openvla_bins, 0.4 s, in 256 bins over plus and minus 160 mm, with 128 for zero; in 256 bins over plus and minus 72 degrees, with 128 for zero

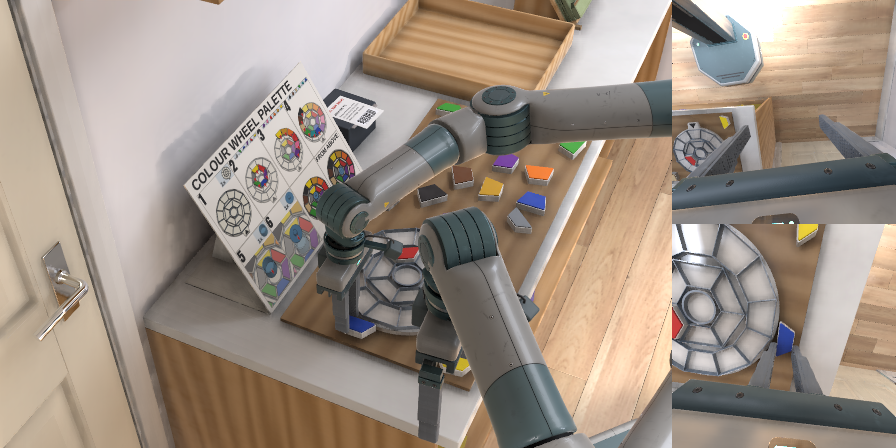R 20 167 1664, 3 73 68, -43 63 -65, 28. L 140 211 1188, 3 73 68, -38 64 -67, 128. Base. Camera 1302, -3 -73 -68

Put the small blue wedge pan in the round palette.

153 97 124 129 150 149 40 128 128 128 128 128 128 255 128 128 128
